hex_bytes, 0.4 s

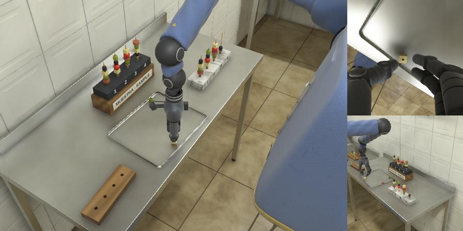R 4 1002 913, 0 100 0, -1 0 100, 26, tips 0 -25 177, 15 24 178, -15 24 179. Base. Camera 1070, 0 71 71, 100 0 0

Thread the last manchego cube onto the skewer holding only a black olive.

7F87BE96A7F07FA83ED33800800800800800800800800800800800800
